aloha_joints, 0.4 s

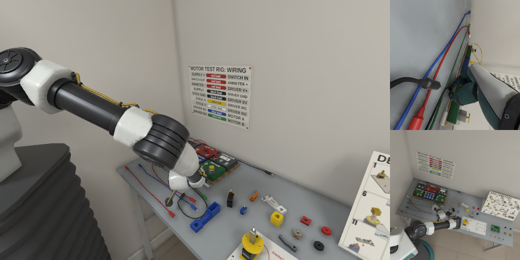R joints -45 58 78 -118 -19 124, 251 -547 14, 40 -64 -65, 85 53 0, 4, tips 15 33 125, 15 60 126, 6 44 74, -10 40 66, -21 39 59. Torso joints 452. Base. Camera -459 -511 580, 91 -7 -41, -11 -99 -7
[-0.782, 1.016, 1.357, -2.058, -0.332, 2.158, 0.04, 0.015, 0.033, 0.125, 0.015, 0.060, 0.126, 0.006, 0.044, 0.074, -0.010, 0.040, 0.066, -0.021, 0.039, 0.059, 0.452, 0.000, 0.000, 0.000]

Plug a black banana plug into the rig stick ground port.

[-0.775, 1.012, 1.351, -2.081, -0.327, 2.177, 0.00, 0.016, 0.042, 0.122, 0.017, 0.050, 0.123, 0.006, 0.044, 0.072, -0.010, 0.040, 0.064, -0.021, 0.040, 0.057, 0.452, 0.000, 0.000, 0.000]
